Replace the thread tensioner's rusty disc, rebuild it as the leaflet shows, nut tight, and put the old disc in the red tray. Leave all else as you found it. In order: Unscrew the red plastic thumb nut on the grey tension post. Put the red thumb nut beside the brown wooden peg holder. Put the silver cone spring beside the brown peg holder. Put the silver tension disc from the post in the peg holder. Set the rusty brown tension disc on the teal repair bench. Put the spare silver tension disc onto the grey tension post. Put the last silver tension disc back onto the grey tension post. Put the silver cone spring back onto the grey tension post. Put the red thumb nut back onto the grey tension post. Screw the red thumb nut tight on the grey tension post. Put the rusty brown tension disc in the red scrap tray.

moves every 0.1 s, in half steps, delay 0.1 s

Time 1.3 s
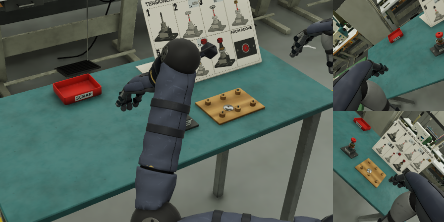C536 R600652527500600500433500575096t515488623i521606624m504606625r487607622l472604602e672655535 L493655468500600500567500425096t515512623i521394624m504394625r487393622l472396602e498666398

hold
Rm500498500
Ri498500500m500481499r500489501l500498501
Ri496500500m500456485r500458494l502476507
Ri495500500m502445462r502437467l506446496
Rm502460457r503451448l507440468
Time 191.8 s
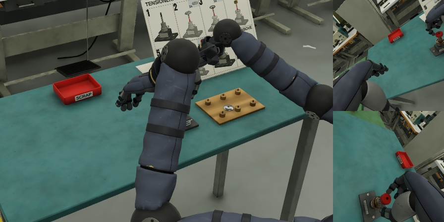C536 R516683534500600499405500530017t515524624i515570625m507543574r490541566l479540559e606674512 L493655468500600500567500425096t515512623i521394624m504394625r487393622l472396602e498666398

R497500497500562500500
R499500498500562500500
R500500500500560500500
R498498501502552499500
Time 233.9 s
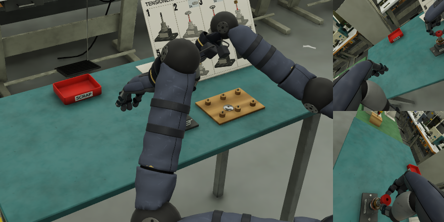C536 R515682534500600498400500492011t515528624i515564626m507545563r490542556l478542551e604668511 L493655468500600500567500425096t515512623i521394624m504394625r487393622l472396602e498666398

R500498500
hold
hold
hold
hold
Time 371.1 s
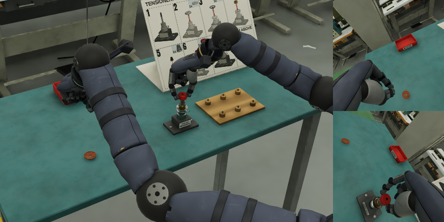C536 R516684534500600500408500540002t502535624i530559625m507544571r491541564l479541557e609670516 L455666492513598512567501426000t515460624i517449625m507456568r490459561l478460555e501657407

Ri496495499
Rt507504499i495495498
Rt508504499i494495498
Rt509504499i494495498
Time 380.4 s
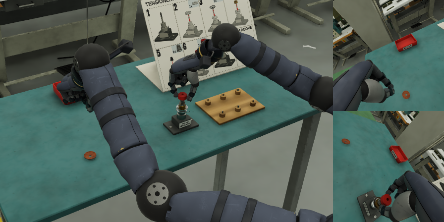C536 R515684534500600500408500540017t517525625i515567626m506545570r490541563l479541556e609670516 L455666492513598512567501426000t514458625i517448626m507455565r490457557l478458552e501657407

Rt485504500i514497500
Rt485508500i514493500
Rt492509499i508492499
Rt501510499i499490498
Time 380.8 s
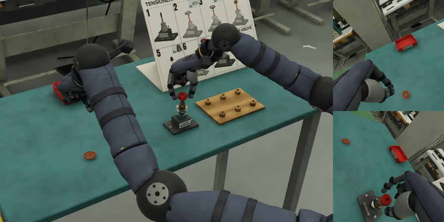C536 R515684534500600500408500540010t500529625i531563626m506545570r490541563l479541556e609670516 L455666492513598512567501426000t514458625i517448626m507455565r490457557l478458552e501657407

Rt509512499i494488497
Rt510512499i493488497
Rt511507500i495491498
Rt511507499i494492497
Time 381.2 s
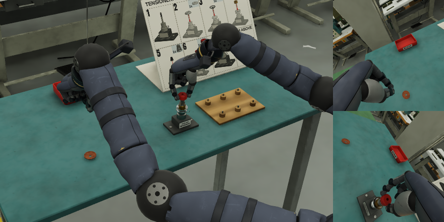C536 R515684534500600500408500540002t501534625i529557626m506545570r490541563l479541556e609670516 L455666492513598512567501426000t514458625i517448626m507455565r490457557l478458552e501657407

Rt512507498i494492496
Rt512508498i493491496
Rt512510497i493491496
Rt512511497i494490496
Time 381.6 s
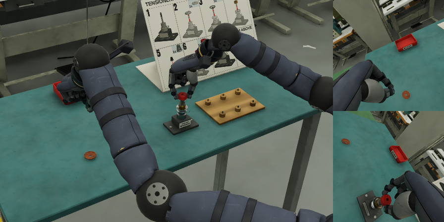C536 R515684534500600500408500540008t506530625i524561626m506545570r490541563l479541556e609670516 L455666492513598512567501426000t514458625i517448626m507455565r490457557l478458552e501657407

Rt511512496i495489496
Rt510513496
hold
Rt503498500i498502500
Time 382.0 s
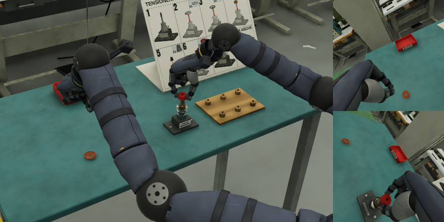C536 R515684534500600500408500540012t515528625i516563626m506545570r490541563l479541556e609670516 L455666492513598512567501426000t514458625i517448626m507455565r490457557l478458552e501657407

Rt501496500i498505500
Rt499496500i499504500
Rt493498500i505502500
Rt487502500i512498500
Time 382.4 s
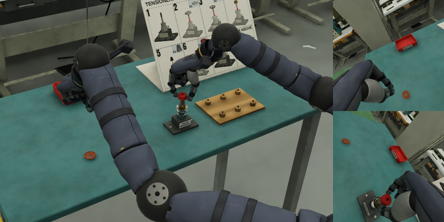C536 R515684534500600500408500540017t516524625i515567626m506545570r490541563l479541556e609670516 L455666492513598512567501426000t514458625i517448626m507455565r490457557l478458552e501657407

Rt484506500i515494500
Rt489508500i511492500
Rt498509500i503491499
Rt506512499i495489497
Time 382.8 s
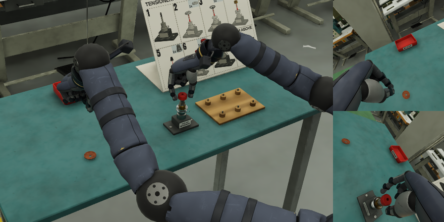C536 R515684534500600500408500540008t499530625i531561626m506545570r490541563l479541556e609670516 L455666492513598512567501426000t514458625i517448626m507455565r490457557l478458552e501657407

Rt510513498i493487496
Rt511508499i494491497
Ri495492497
Rt511507499i494492497
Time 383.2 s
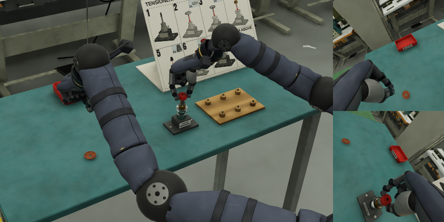C536 R515684534500600500408500540003t502534625i528557626m506545570r490541563l479541556e609670516 L455666492513598512567501426000t514458625i517448626m507455565r490457557l478458552e501657407

Rt511508498i494492496
Rt512509497i493491496
Rt512510497i493490496
Rt511512496i494489496
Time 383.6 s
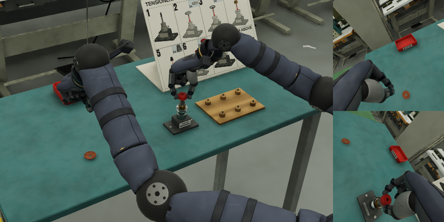C536 R515684534500600500408500540009t508529625i522561626m506545570r490541563l479541556e609670516 L455666492513598512567501426000t514458625i517448626m507455565r490457557l478458552e501657407

Rt510513496i496488496
Rt508514496
Rt503500500i498501500
Rt501497500i499504500
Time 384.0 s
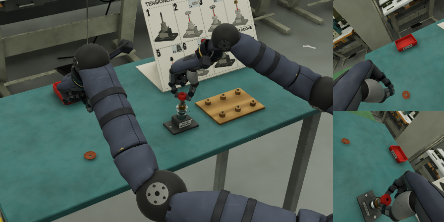C536 R515684534500600500408500540012t516528625i515563626m506545570r490541563l479541556e609670516 L455666492513598512567501426000t514458625i517448626m507455565r490457557l478458552e501657407

Rt501496500i500505500
Rt496497500i503503500
Rt489500500i509500500
Rt484505500i514495500
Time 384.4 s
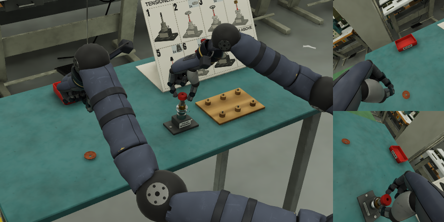C536 R515684534500600500408500540018t514524625i517568626m506545570r490541563l479541556e609670516 L455666492513598512567501426000t514458625i517448626m507455565r490457557l478458552e501657407

Rt486508500i514492500
Rt494509499i506492499
Rt503511499i498490498
Rt509512499i493488497
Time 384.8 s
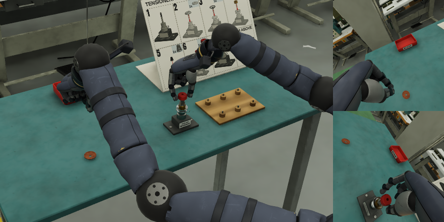C536 R515684534500600500408500540005t499532625i531559626m506545570r490541563l479541556e609670516 L455666492513598512567501426000t514458625i517448626m507455565r490457557l478458552e501657407

Rt512508500
Ri495491497
Rt511507499i494492497
Rt511508498i493491496
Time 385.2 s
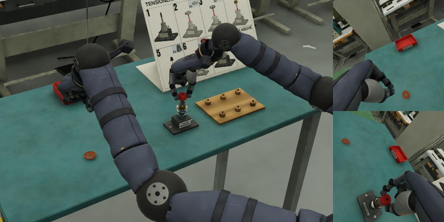C536 R515684534500600500408500540004t503533625i528558626m506545570r490541563l479541556e609670516 L455666492513598512567501426000t514458625i517448626m507455565r490457557l478458552e501657407

Rt512508497i493491496
Rt512510497i494490496
Rt512511497i494490496
Rt511513496i495489496
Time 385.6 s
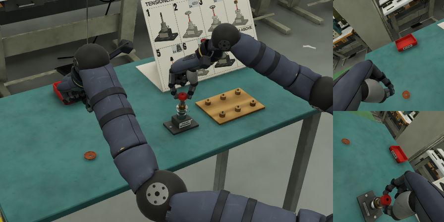C536 R515684534500600500408500540010t509529625i521562626m506545570r490541563l479541556e609670516 L455666492513598512567501426000t514458625i517448626m507455565r490457557l478458552e501657407

Rt510514496
Rt504500500i498500500
Rt502498500i499502500
Rt501496500i499504500
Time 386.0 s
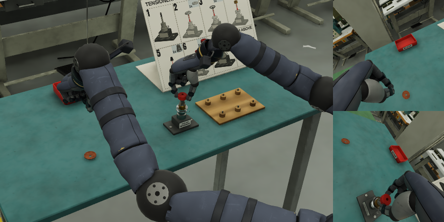C536 R515684534500600500408500540013t516527625i516564626m506545570r490541563l479541556e609670516 L455666492513598512567501426000t514458625i517448626m507455565r490457557l478458552e501657407

Rt499497499i501503499
Rt492498499i507501499
Rt486503500i513497500
Rt484507500i514494500
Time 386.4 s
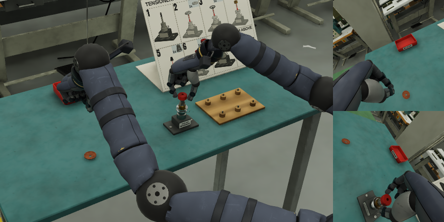C536 R515684534500600500408500540017t511524624i520567626m506545570r490541563l479541556e609670516 L455666492513598512567501426000t514458625i517448626m507455565r490457557l478458552e501657407

Rt490509500i509492500
Rt499510500i501491499
Rt507512499i494488497
Rt510512498i492488496
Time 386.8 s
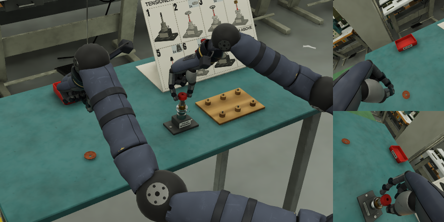C536 R515684534500600500408500540003t500533625i530557625m506545570r490541563l479541556e609670516 L455666492513598512567501426000t514458625i517448626m507455565r490457557l478458552e501657407

Rt511507499i494491497
Rt512507499i495492497
Ri495492497
Rt512508498i494491496
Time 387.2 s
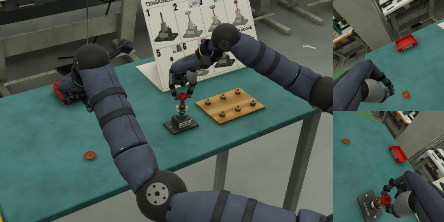C536 R515684534500600500408500540005t503532625i527558626m506545570r490541563l479541556e609670516 L455666492513598512567501426000t514458625i517448626m507455565r490457557l478458552e501657407

Rt512509497i493491496
Rt512510497i493490496
R502500499t511512496
Rt510513496i497488496
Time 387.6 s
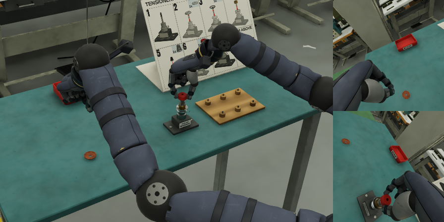C536 R515684534500600500408500540011t511528625i519563626m506545570r490541563l479541556e609670516 L455666492513598512567501426000t514458625i517448626m507455565r490457557l478458552e501657407

Rt508514496
Rt503499500i498501500
Rt501496500i498504500
Rt500496500i499504500
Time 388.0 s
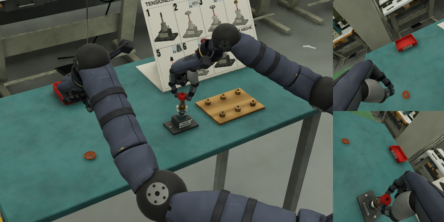C536 R515684534500600500408500540013t516527625i515565626m506545570r490541563l479541556e609670516 L455666492513598512567501426000t514458625i517448626m507455565r490457557l478458552e501657407

Rt495497500i504502500
Rt488501500i511499500
Rt484506500i515495500
Rt487508500i513493500
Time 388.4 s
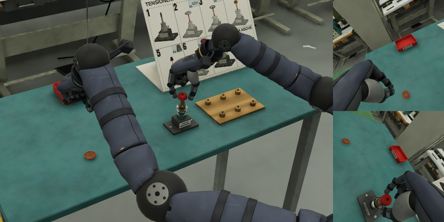C536 R515684534500600500408500540017t508524625i523567626m506545570r490541563l479541556e609670516 L455666492513598512567501426000t514458625i517448626m507455565r490457557l478458552e501657407

Rt496509499i505492499
Rt505511499i496489498
Rt510513498i492487496
Rt511507500i494491497
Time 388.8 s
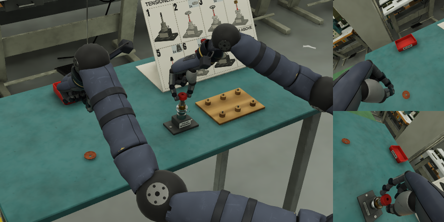C536 R515684534500600500408500540002t501534625i529557626m506545570r490541563l479541556e609670516 L455666492513598512567501426000t514458625i517448626m507455565r490457557l478458552e501657407

Ri495491497
Rt511507499i494491497
Rt512508498i494491496
Ri493491496
